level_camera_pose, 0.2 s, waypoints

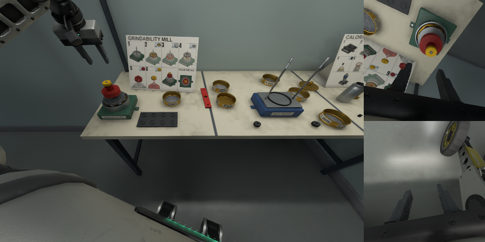R 327 785 -134, -4 98 20, -98 0 -19, 50. L -321 199 479, -7 95 30, -98 -1 -18, 50. Base. Camera 1273, 0 76 65, 100 0 0
R582696217496598520402500481050 L420550370493595530402499482050 B500500500

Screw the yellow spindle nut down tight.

R582696217496598521402500481050 L421545369490593536404501473050
